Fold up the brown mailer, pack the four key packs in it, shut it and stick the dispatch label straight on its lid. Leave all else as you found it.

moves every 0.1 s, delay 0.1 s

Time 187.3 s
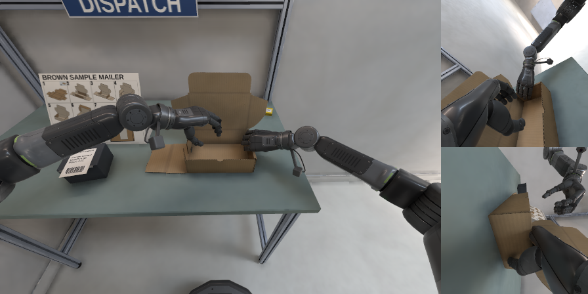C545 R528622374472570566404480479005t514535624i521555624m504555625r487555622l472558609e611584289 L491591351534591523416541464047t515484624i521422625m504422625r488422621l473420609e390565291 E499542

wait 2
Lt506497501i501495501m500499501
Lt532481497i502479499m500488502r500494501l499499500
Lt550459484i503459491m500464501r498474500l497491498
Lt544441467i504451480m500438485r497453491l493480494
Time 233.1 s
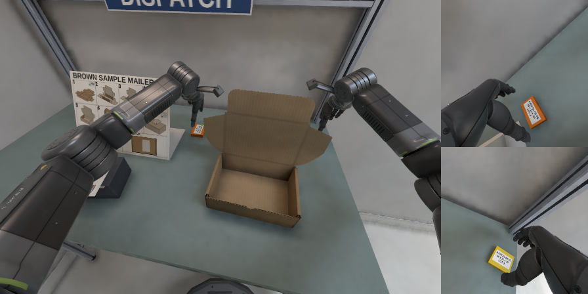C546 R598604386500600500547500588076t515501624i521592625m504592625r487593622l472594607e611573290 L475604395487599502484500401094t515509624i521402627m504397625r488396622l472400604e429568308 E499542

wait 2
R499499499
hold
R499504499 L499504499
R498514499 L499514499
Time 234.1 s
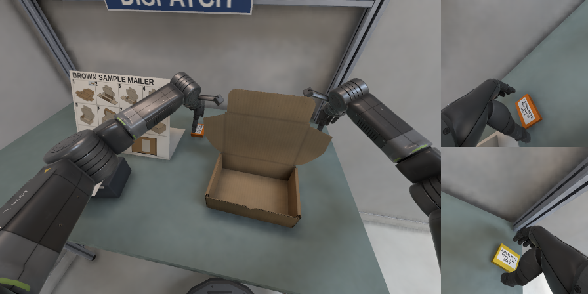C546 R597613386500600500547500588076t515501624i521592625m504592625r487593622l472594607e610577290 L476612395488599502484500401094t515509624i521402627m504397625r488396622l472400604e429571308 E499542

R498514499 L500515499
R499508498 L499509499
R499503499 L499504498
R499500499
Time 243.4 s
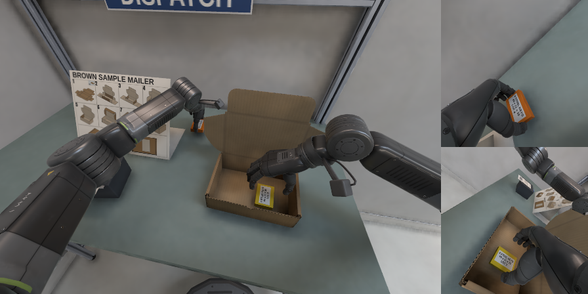C546 R534604313500600501403500523075t515502625i521592626m504592626r487592622l473593608e623577274 L476613395487599503485501401068t516492624i520407628m504410625r488410622l472408608e429573308 E499542

R529466482r500501500l500501500 L509455512514502508500
R536474478 L514457521515503509500
R537480478 L517462525514503509500
R533483480 L516467525513502509500
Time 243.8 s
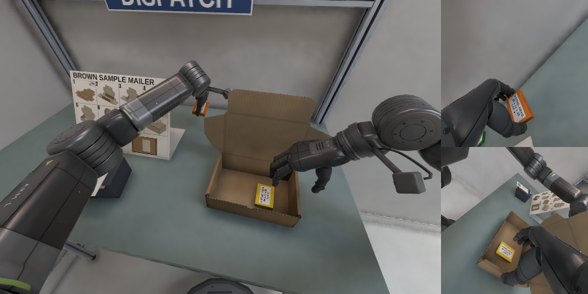C546 R549590305500600501403500523076t515501625i521592626m504592626r487593622l472594607e633565260 L481593405475594525479520404068t516491624i520407628m504410625r488410622l472408608e436564310 E499542

R527485483 L513473522512502507500
R520488487 L508479516509502505500
R510493493 L503488508505501503500
L500495502502500501500
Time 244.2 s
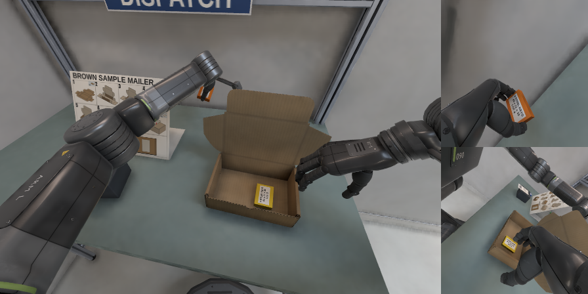C546 R558585300500600501403500523076t515501625i521592626m504592626r487593622l473594607e636559248 L485585412468587536475529408068t516491624i520407628m504410625r488410622l472408608e444559311 E499542

R499499499
hold
Lt498478497
hold
L499498498
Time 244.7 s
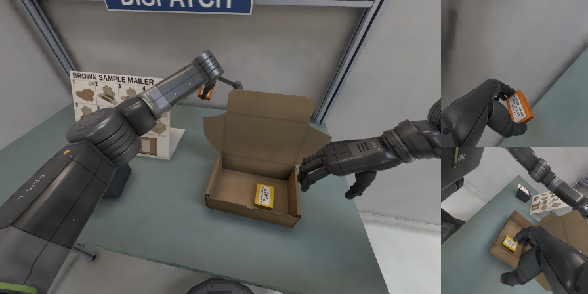C546 R558585300500600500403500523076t515501625i521592626m504592626r487593622l473594607e637559248 L485585412468587537475530408068t515491624i520407628m504410625r488410622l472408608e444559311 E499542

R500500499
hold
hold
hold
L495495488497503496500e482497500
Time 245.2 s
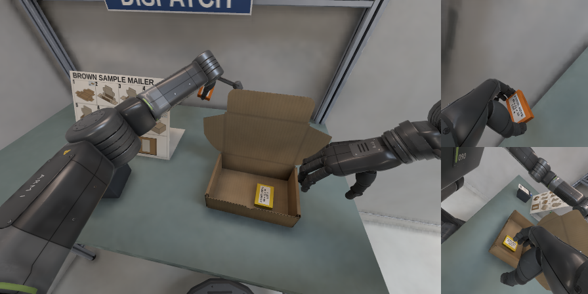C546 R558585300500600500403500523076t515501625i521592626m504592626r487593622l473594607e637559248 L485585412468587537475530408068t515491624i520407628m504410625r488410622l472408608e444559311 E499542

L491493476492506493500
L486491468489508491500
L486491465488510489500
L486490463487511489500
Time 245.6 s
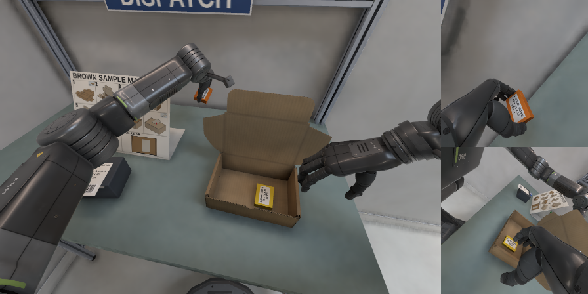C546 R558585300500600500403500523076t515501625i521592626m504592626r487593622l473594607e637559248 L481582401482595527468521408068t515491624i520407628m504410625r488410622l472408608e428560309 E499542

L487491462487511489500
L487493460489509491500
L487494456491507493500e465505487
L487496450494504495500e463506484
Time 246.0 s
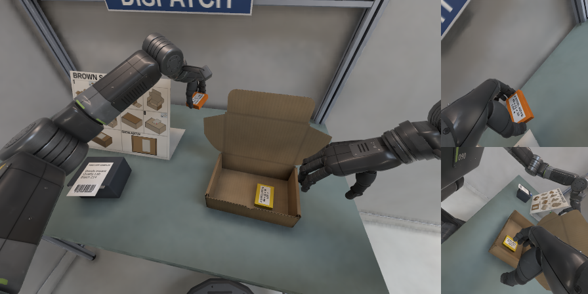C546 R559585300500600500403500523076t515501625i521592626m504592626r487593622l473594607e637559248 L478580386497599515459513410068t515491624i520407628m504410625r488410622l472408608e417562306 E499542

L487498445e464507482
L487500443e465507480
L488502443e469506480
R499499499 L489502444e472504480
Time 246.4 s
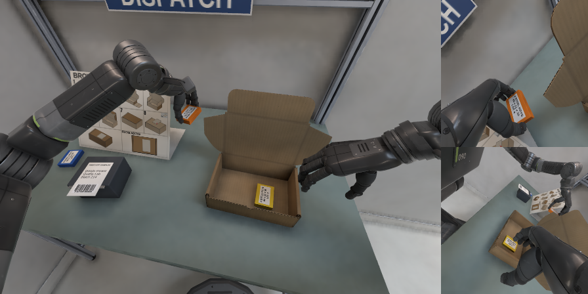C546 R559585300500600500403500523076t515501625i521592626m504592626r487593622l473594607e637559248 L473581361500599513457511410068t514491624i520407628m504410625r488410622l472408608e399566296 E499542

L491503443
L501505445498500501500
L515508449498500502500
L532511461498499503500
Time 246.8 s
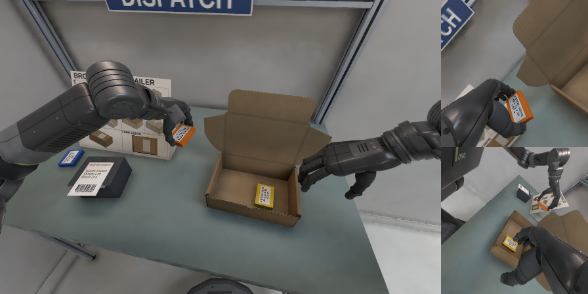C545 R559585301500600500403500523076t515501625i521592626m504592626r487593622l473594607e637559248 L474583339499599512457510410068t514491624i520407628m504410625r488410622l472408608e393567292 E499542

L544514471497499503500t501478498i500501500r501503500
L551515478497499504500
L552515480497499504500e553499528
L550516481497498504500e554500524
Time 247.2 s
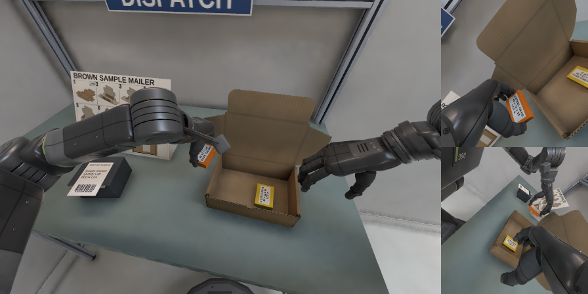C545 R558585301500600500403500523076t515501625i521592626m504592626r487593622l473594607e637559248 L491589329494599508458505409068t515491624i520407628m504410625r488410622l472408608e405568300 E499542

L546520482498498503500e553504518
L538530485498499502500e542513510
L527539489499499502500e529519503
L515543493e514522498
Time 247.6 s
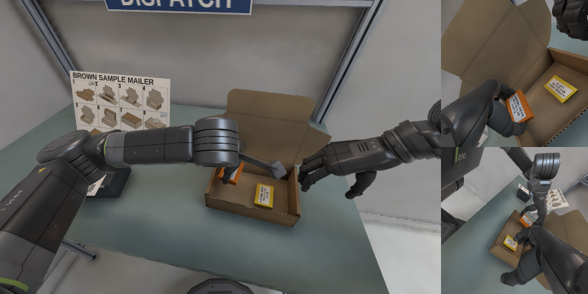C546 R558585300500600500403500523076t515501625i521592626m504592626r487593622l473594607e636559248 L510603322489599504461500408068t515491625i520407628m504410625r488410622l472408608e429573308 E499542

L505539497
L500532499
L498524500
L499514500
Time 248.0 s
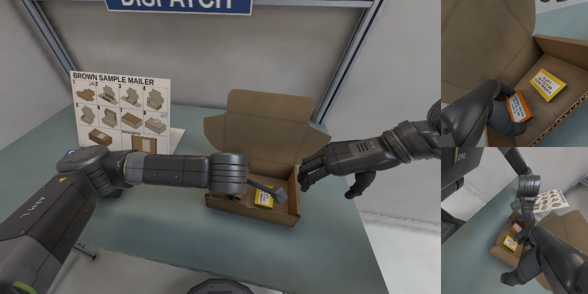C546 R558585300500600500403500523076t515501625i521592626m504592626r487593622l473594607e637559248 L512617322489599505461500408068t515491625i520407628m504410625r488410622l472408608e429581306 E499542

L499508499t499483498m500508499l501502501
Lt500494500i500501500m500503500r500501500l500500501
L499500499t500501500i500499500m500499500r500499500l500499500
Lt500501500i500498500r500498500l500498499
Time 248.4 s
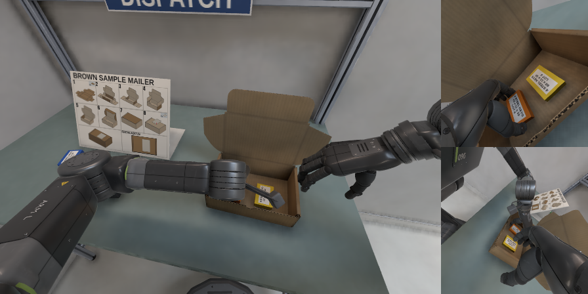C546 R558585300500600500403500523076t515501625i521592626m504592626r487593622l473594607e637559248 L512620322489599505461500408069t515493625i520407628m504409625r488410622l472409608e429582306 E499542

Lt500501500m500498500r500497500l500497499
Lt500501500m500497500r500497500
Lt500503500m500496500r500497500l500498499
Li500498500l500498499
hold
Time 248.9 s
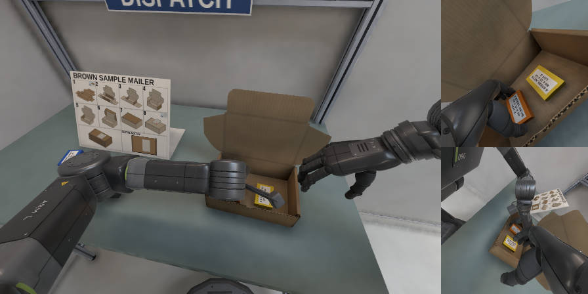C546 R558585300500600500403500523076t515501625i521592626m504592626r487593622l473594607e637559248 L512620322489599505461500408074t515495625i520406628m504406625r488406622l472405607e429582306 E499542

Lt500502500i500497499r500499500l499496498
L499498500t500506500i501494498r500499500l499495498
L499495500i501492498l499496498
R498499501500501500500 L499491499r500499500l500498499
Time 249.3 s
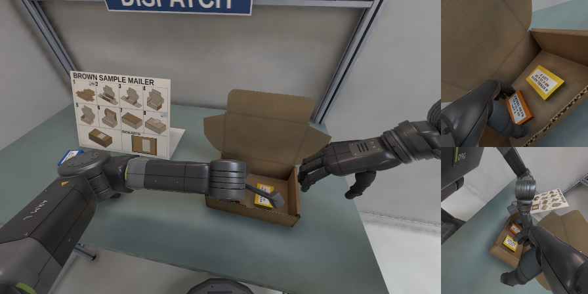C546 R558585300500600500403500523076t515501625i521592626m504592626r487593622l473594607e637559248 L512620322489599505461500408080t515499625i520403626m504404625r488405622l473405607e429582306 E499542

R497496508500506500500 L499483499i500498500
R495494515500512500500 L499476500t500504500i500498499m500495500r500495500l500497499
R494493520500515500500 L499469500t500507499m500493500r500493500l500495498e503482506
R493493522500516500500 L499465500e503471508
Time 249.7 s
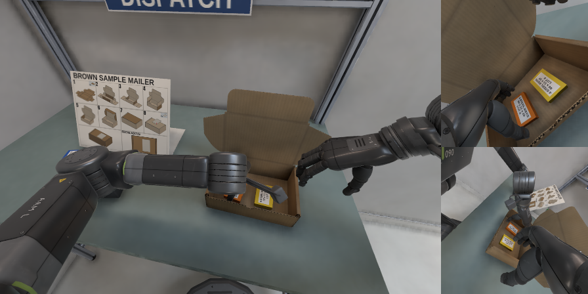C545 R557584304500600500405500532076t515501625i521592626m504592626r487593622l473594607e636560251 L512613322489599505461500408089t515504625i521397625m504403625r488403622l472402605e429579307 E499542

R494492523500517500500 L499463500t500503500e500459509
R494492522500516500500 L499464499i500501500e500455507
R494492520501515500500 L499468499i500502501e499464504
R494493518501514500500 L499475499i500502501e501473501
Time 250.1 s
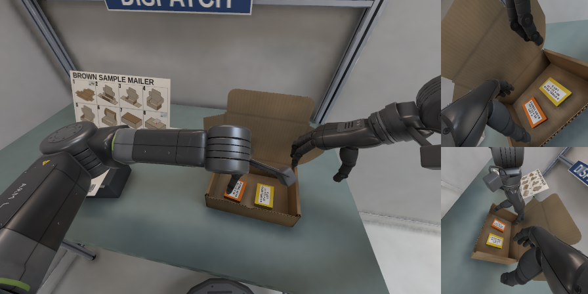C546 R555581313500600499415500553076t515501625i521592626m504592626r487593622l473594607e633563259 L512598322489599505461500408096t515510624i521395624m504398625r488397622l472398603e430563310 E499542

R496496510 L499485499e499484501
R498498503500503500500
hold
hold
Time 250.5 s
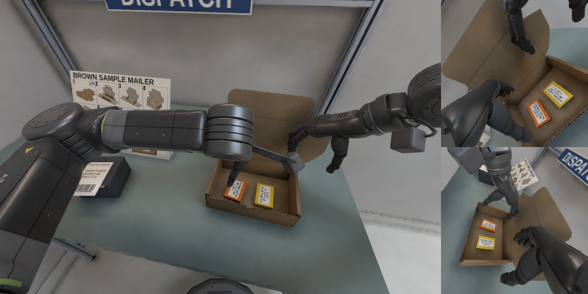C546 R554580318500600500423500564076t515501625i521592626m504592626r487593622l473594607e631563264 L512592321489599505461500408096t515509624i521397625m504397625r488397622l472398603e430556310 E499542

hold
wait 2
L498500500
hold
hold
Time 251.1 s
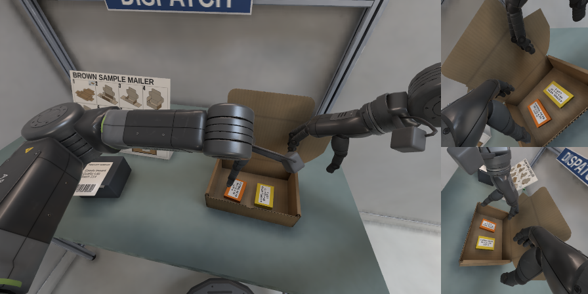C546 R554580318500600500423500564076t515501625i521592626m504592626r487593622l473594607e631563264 L511592322489599505461500408096t515509624i521397625m504397625r488397622l472398603e429556310 E499542

hold
B500502498
B498506493
R498498499 B496513485
B493521477
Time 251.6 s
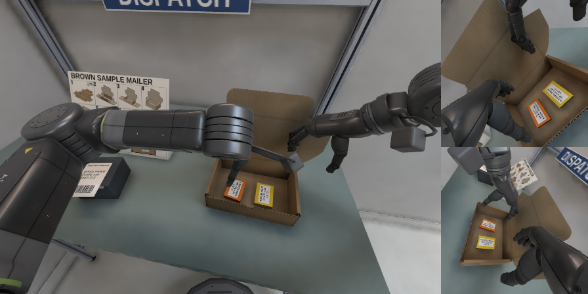C546 R554580318499600500423500564076t515501625i521592626m504592626r487593622l473594607e631563265 L511592322488599505461500408096t515509624i521397625m504397625r488397622l472398603e429556309 E499542

L497498498 B491529470
B489535463
B488542455
B487548449
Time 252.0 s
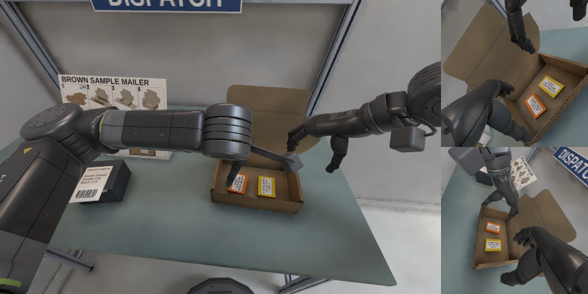C546 R553580318500600500423500564076t515501625i521592626m504592626r487593622l473594607e632563268 L511592322489599505461500408096t515509624i521397625m504397625r488397622l472398603e429556309 E499542

B486553443
B485558438
B484562433
B483565431
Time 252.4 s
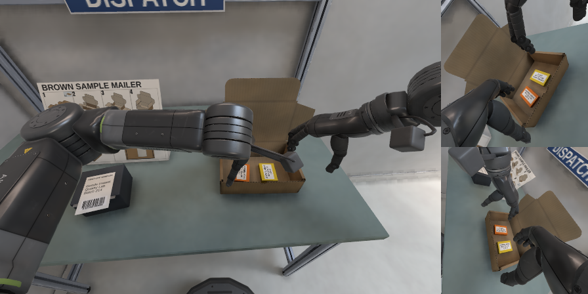C546 R553580318500600500423500564076t515501625i521592626m504592626r487593622l473594607e633563269 L511592322489599505461500408096t515509624i521397625m504397625r488397622l472398603e429556309 E499542

B482568427
B482570426
B482571424
B482572423
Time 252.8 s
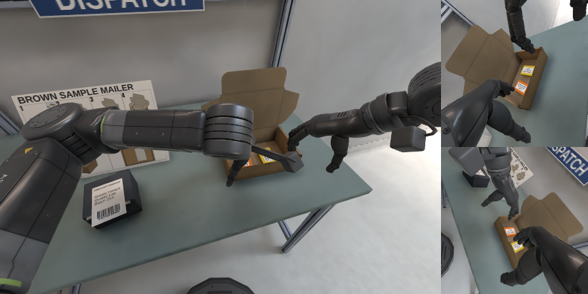C545 R554580319500600500423500564076t515501625i521592626m504592626r487593622l473594607e633563270 L511592322489599505461500408096t515509624i521397625m504397625r488397622l472398603e430556310 E499542

B482571424
B482569426
B483566429
B484564432
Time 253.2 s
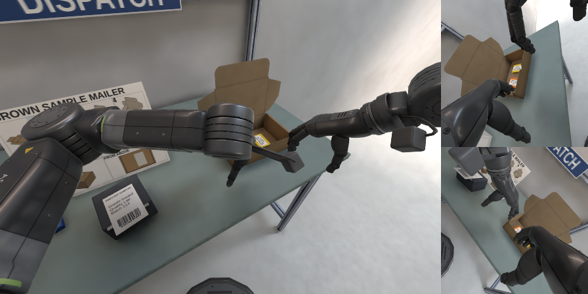C545 R554579319500600500423500564076t515501625i521592626m504592626r487593622l473594607e634563270 L512591322489599505461500408096t515509624i521397625m504397625r488397622l472398603e431556310 E499542

B484561435
B485557439
B486551445
B487547450
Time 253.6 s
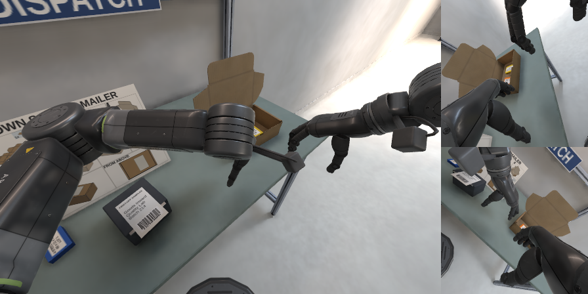C545 R554580319500600500423500564076t515501625i521592626m504592626r487593622l473594607e634563268 L512592322489599505461500408096t515509624i521397625m504397625r488397622l472398603e431556310 E499542

B489539458
B490533464
B492526471
B494519479
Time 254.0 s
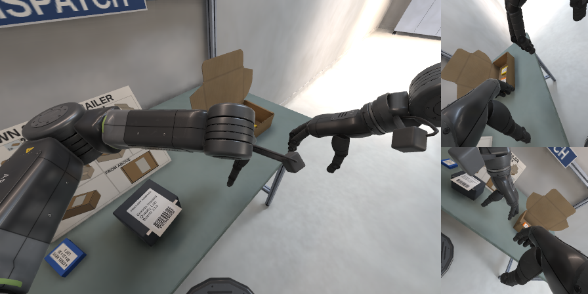C546 R554579318500600500423500564076t515501625i521592626m504592626r487593622l473594607e633563266 L512592322489599505461500408096t515509624i521397625m504397625r488397622l472398603e431556310 E499542

B496512487
hold
hold
hold
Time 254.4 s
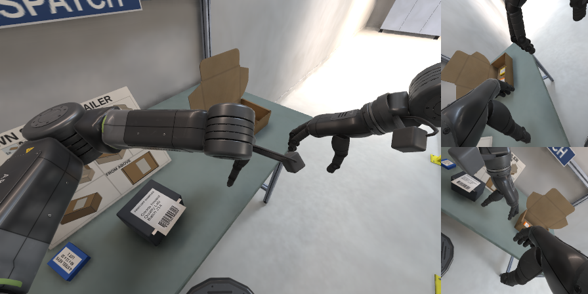C546 R554579318500600500423500564076t515501625i521592626m504592626r487593622l473594607e632563264 L512592322489599505461500408096t515509624i521397625m504397625r488397622l472398603e430556310 E499542

hold
hold
hold
hold
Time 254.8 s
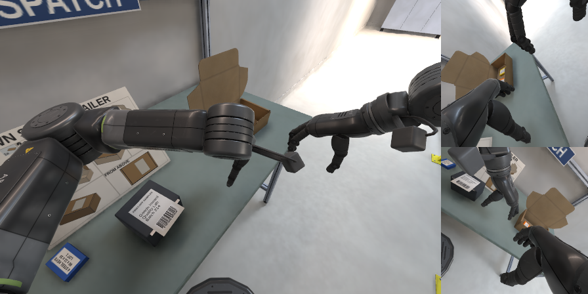C546 R554580318500600500423500564076t515501625i521592626m504592626r487593622l473594607e631563264 L511592322489599505461500408096t515509624i521397625m504397625r488397622l472398603e429556310 E499542

hold
hold
E507499
E530496
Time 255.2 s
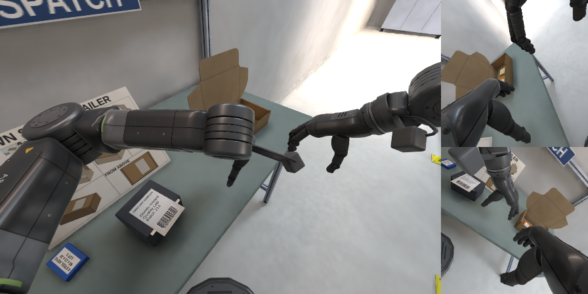C546 R554580318500600500423500564076t515501625i521592626m504592626r487593622l473594607e631563264 L512592322489599505461500408096t515509624i521397625m504397625r488397622l472398603e430556310 E499542

E563491
E596486
E621482
E631481
